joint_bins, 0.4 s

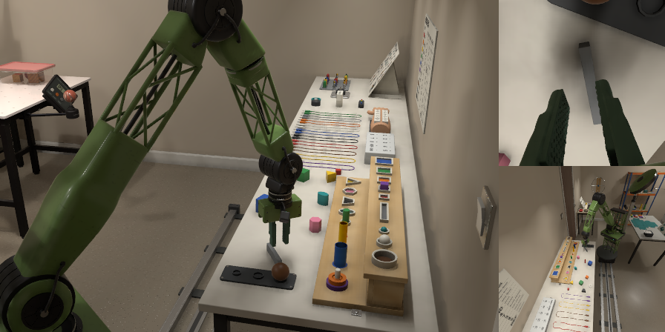R joints 3 35 123 -1 22 106, 711 -33 55, 0 -1 -100, -95 31 0, 27. Torso joints 550. Base. Camera -154 -983 826, 58 72 -38, 78 -63 0

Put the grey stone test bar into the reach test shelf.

124 131 130 131 122 140 67 128 128 128 128
